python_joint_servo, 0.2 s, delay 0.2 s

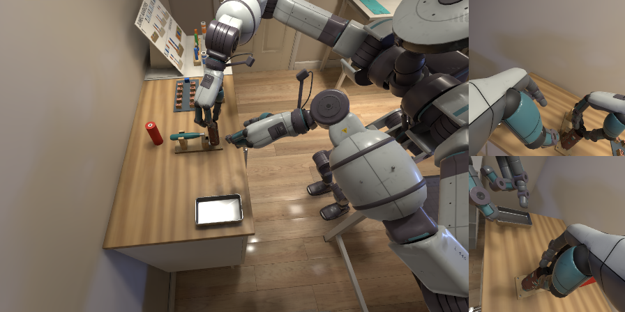R joints 145 48 -96 103 -87 59 -163, 785 -108 1016, 1 0 -100, 76 65 1, 15, tips 22 41 152, 34 74 154, 8 77 154. L joints 122 48 -69 129 48 -77 125, 727 24 1078, 35 -68 -64, -89 -46 0, 36, tips 22 -20 154, 21 -97 155, 8 -55 93. Torso joints 280. Base. Camera 857 422 1556, -15 -55 -82, -96 29 -2
right.servo_j([2.526, 0.830, -1.682, 1.798, -1.515, 1.022, -2.839])
right.gripper.move(0.015)
right.move_thumb(0.022, 0.041, 0.152)
right.move_index(0.034, 0.074, 0.154)
right.move_middle(0.008, 0.077, 0.154)
left.servo_j([2.137, 0.843, -1.200, 2.246, 0.838, -1.336, 2.180])
left.gripper.move(0.036)
left.move_thumb(0.022, -0.020, 0.154)
left.move_index(0.021, -0.097, 0.155)
left.move_middle(0.008, -0.055, 0.093)
torso.move(0.280)
base.move(0.000, 0.000, 0.000)

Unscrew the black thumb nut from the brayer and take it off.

right.servo_j([2.538, 0.828, -1.704, 1.803, -1.529, 1.015, -2.788])
right.move_thumb(0.022, 0.039, 0.152)
right.move_index(0.034, 0.075, 0.154)
right.move_middle(0.008, 0.078, 0.154)
left.servo_j([2.133, 0.843, -1.202, 2.245, 0.835, -1.332, 2.180])
left.move_thumb(0.022, -0.019, 0.154)
left.move_middle(0.008, -0.055, 0.092)
torso.move(0.282)
